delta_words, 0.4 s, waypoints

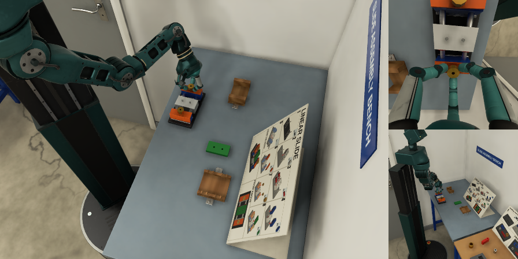R -80 1052 884, -1 100 0, -70 -1 72, 26, tips 0 -21 152, 18 11 152, -18 10 152. Base. Camera 1128, -5 84 54, 100 6 0

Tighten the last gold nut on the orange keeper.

R down 1 near 1 ccw 53 open 6t500497500i503502500m497502500
